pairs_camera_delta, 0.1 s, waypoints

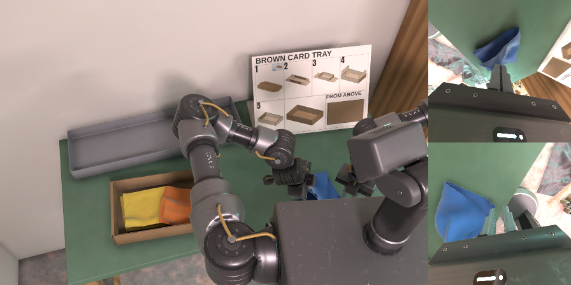R 425 169 1307, 2 60 80, 83 44 -34, 16. L 290 131 1290, 44 26 86, 18 -96 20, 2. Base. Camera 1203, -2 -61 -79

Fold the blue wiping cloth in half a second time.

R: position x=-4 y=+0 z=+2 rotation rx=+0.4 ry=+3.0 rz=+4.3 | L: position x=+0 y=+1 z=+0 rotation rx=+0.0 ry=+0.0 rz=-0.1 grip=-2
